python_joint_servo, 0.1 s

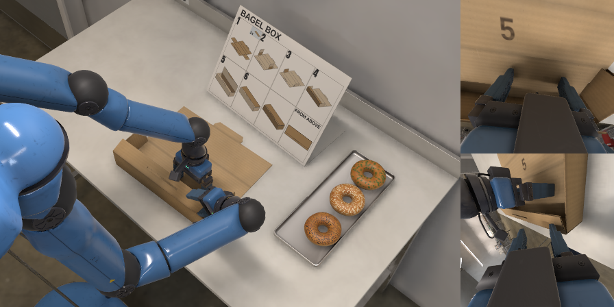R joints 17 4 85 49 -102 -13, 445 -159 109, 1 77 -64, 0 -64 -77, 48. L joints -31 51 3 5 -60 29, 509 -65 17, -13 0 -99, 0 -100 0, 94. Torso joints 811. Base. Camera -57 -720 1356, 44 39 -81, 67 -74 0
right.servo_j([0.304, 0.073, 1.476, 0.849, -1.774, -0.220])
right.gripper.move(0.048)
left.servo_j([-0.549, 0.890, 0.046, 0.079, -1.050, 0.503])
left.gripper.move(0.094)
torso.move(0.811)
base.move(0.000, 0.000, 0.000)

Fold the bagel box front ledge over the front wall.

right.servo_j([0.285, 0.074, 1.456, 0.847, -1.757, -0.211])
right.gripper.move(0.050)
left.servo_j([-0.547, 0.873, 0.076, 0.082, -1.070, 0.500])
